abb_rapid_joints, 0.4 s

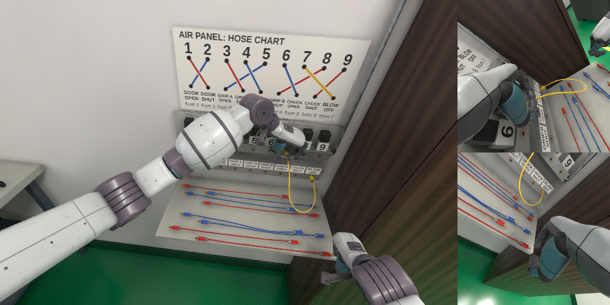R joints 51 54 -48 109 33 -60 31, 711 -283 51, 15 -13 -98, 95 28 11, 9, tips 24 38 133, 26 79 135, 9 54 92. L joints 75 12 -38 68 55 -70 -31, 905 -28 216, 22 -2 -98, -49 86 -13, 0, tips 27 -47 132, 28 -66 134, 8 -55 82. Torso joints 537. Base. Camera 276 -102 708, 70 35 -63, 48 -88 4
T_ROB_R: MoveAbsJ [50.9,54.0,-48.2,108.9,33.0,-60.3,30.6], vmax, fine, tool0;
T_ROB_R: g_MoveTo 8.8;
T_ROB_R: Set_thumb [24.1,37.6,132.7];
T_ROB_R: Set_index [26.0,79.2,135.2];
T_ROB_R: Set_middle [8.8,54.5,92.4];
T_ROB_L: MoveAbsJ [74.7,11.7,-37.7,68.1,55.1,-70.3,-30.9], vmax, fine, tool0;
T_ROB_L: g_MoveTo 0.0;
T_ROB_L: Set_thumb [26.5,-47.5,132.1];
T_ROB_L: Set_index [28.3,-65.5,133.9];
T_ROB_L: Set_middle [8.5,-54.6,82.0];
Set_torso [537.1];
Set_base [0.0,0.0,0.0];

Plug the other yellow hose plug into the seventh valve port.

T_ROB_R: MoveAbsJ [50.8,54.2,-48.2,109.1,33.0,-60.2,30.7], vmax, fine, tool0;
T_ROB_R: g_MoveTo 12.1;
T_ROB_R: Set_thumb [24.2,35.2,132.6];
T_ROB_R: Set_index [25.6,80.5,135.0];
T_ROB_R: Set_middle [8.8,54.8,91.9];
T_ROB_L: MoveAbsJ [74.6,11.9,-37.7,69.3,54.6,-70.8,-29.9], vmax, fine, tool0;
T_ROB_L: g_MoveTo 14.3;
T_ROB_L: Set_thumb [23.8,-35.5,133.3];
T_ROB_L: Set_index [24.8,-83.2,135.0];
T_ROB_L: Set_middle [8.5,-54.7,92.0];
Set_base [0.5,0.2,0.1];
